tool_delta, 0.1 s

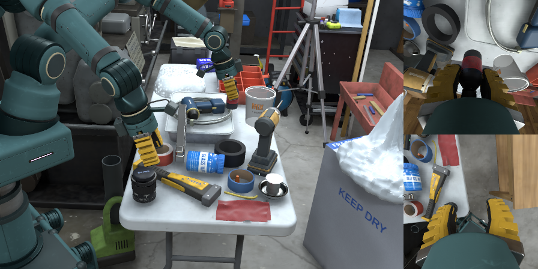R -92 525 805, 34 94 0, -1 0 -100, 54. L 131 575 1269, 34 94 -7, 3 6 100, 35. Camera 772, 2 51 86, 100 -4 0

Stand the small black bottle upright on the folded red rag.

R500500500500500500499 L503447502500500500490
